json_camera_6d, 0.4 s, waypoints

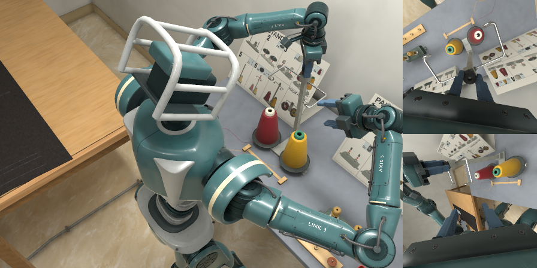R 354 -59 1109, -47 -13 87, 40 85 35, 55. L 343 -208 1275, 7 63 78, 2 -78 63, 28. Base. Camera 1271, -6 -62 -78
{"right": {"position": [0.354, -0.059, 1.109], "rotation": [0.785, -0.515, 0.344, 0.404, 0.847, 0.346], "gripper": 0.055}, "left": {"position": [0.343, -0.208, 1.275], "rotation": [-0.998, 0.027, 0.063, 0.019, -0.779, 0.626], "gripper": 0.028}, "base": [0.000, 0.000, 0.000]}

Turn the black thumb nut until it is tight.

{"right": {"position": [0.354, -0.059, 1.109], "rotation": [0.787, -0.511, 0.344, 0.402, 0.849, 0.343], "gripper": 0.055}, "left": {"position": [0.344, -0.208, 1.274], "rotation": [-0.998, 0.028, 0.062, 0.018, -0.773, 0.635], "gripper": 0.044}, "base": [0.000, 0.000, 0.000]}
